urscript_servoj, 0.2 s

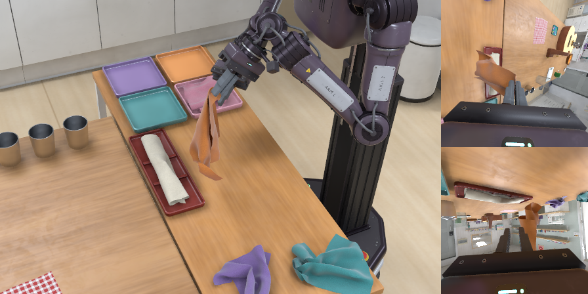R joints -34 41 -28 122 5 -4 15, 371 -77 154, 75 57 -34, -60 80 0, 18. L joints 4 13 -24 138 -28 -100 -36, 450 96 328, 66 0 -75, 75 0 66, 2. Torso joints 790. Base. Camera 1023 1300 1339, -33 -67 -67, -91 42 3
servoj([-0.5855, 0.7213, -0.4849, 2.1352, 0.0831, -0.0652, 0.2698]) # right
rq_move(212) # right
servoj([0.0779, 0.2261, -0.4195, 2.4017, -0.4892, -1.7424, -0.6222]) # left
rq_move(250) # left
set_torso([0.790])
set_base([0.000, 0.000, 0.0000])

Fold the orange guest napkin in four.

servoj([-0.5685, 0.6231, -0.5417, 2.1123, 0.1412, -0.0847, 0.1860]) # right
rq_move(203) # right
servoj([0.0772, 0.2261, -0.4189, 2.4023, -0.4892, -1.7421, -0.6231]) # left
rq_move(245) # left
set_base([0.000, 0.000, -0.0001])
